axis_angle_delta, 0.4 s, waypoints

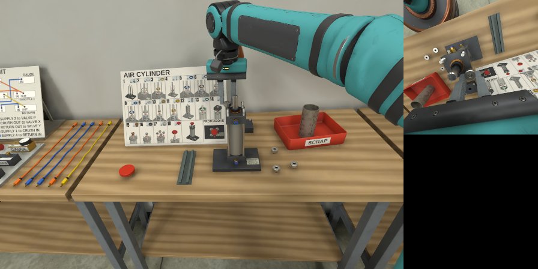R 613 153 226, 0 0 -100, 33 94 0, 22. Base. Camera -18 317 539, 83 -10 -56, -17 -98 -9

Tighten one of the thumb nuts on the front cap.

position: -0.2 0.4 0.1; rotation: -0.01 0.00 1.00 55.1; gripper: 3.7
base: 0.0 0.0 0.0
